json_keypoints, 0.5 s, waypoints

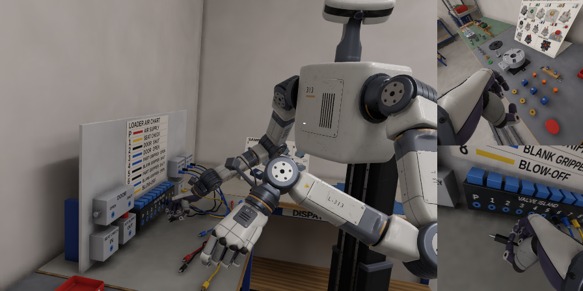R 393 -476 40, 30 20 -93, 57 -82 1, 0, tips 18 38 105, 20 54 107, 6 45 62, -10 43 56, -22 41 51. L 525 196 228, 20 -29 -93, -82 -57 0, 18, tips 17 -24 106, 17 -70 107, 6 -44 74, -10 -40 66, -22 -39 60. Base. Camera 804 788 574, -41 -90 -16, -91 41 7
{"right": {"points": [357.1, -500.1, 152.2, 387.7, -468.1, 40.3, 399.1, -484.6, 40.5], "thumb": [18.2, 37.7, 105.4], "index": [19.8, 54.1, 106.8], "middle": [6.4, 45.0, 62.4], "ring": [-10.1, 42.7, 55.7], "little": [-21.8, 41.4, 50.8]}, "left": {"points": [500.9, 231.6, 340.0, 509.4, 185.5, 227.9, 541.0, 207.4, 227.9], "thumb": [17.2, -23.5, 106.4], "index": [17.2, -70.1, 107.1], "middle": [6.4, -43.8, 73.9], "ring": [-10.2, -40.3, 65.8], "little": [-21.8, -38.7, 59.9]}, "base": [0.0, 0.0, 0.000]}

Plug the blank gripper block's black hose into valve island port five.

{"right": {"points": [282.4, -490.9, 163.3, 325.4, -497.0, 51.0, 325.0, -516.8, 53.6], "thumb": [19.9, 53.9, 96.2], "index": [22.1, 39.2, 97.6], "middle": [6.5, 44.8, 62.6], "ring": [-10.6, 42.3, 56.0], "little": [-21.1, 40.7, 51.4]}, "left": {"points": [499.4, 232.4, 340.4, 508.0, 186.2, 228.3, 539.7, 208.3, 228.3], "thumb": [17.2, -22.6, 106.4], "index": [17.2, -70.0, 107.2], "middle": [6.2, -43.9, 73.5], "ring": [-10.2, -40.5, 65.4], "little": [-21.5, -38.7, 59.8]}, "base": [0.1, -0.1, 0.000]}
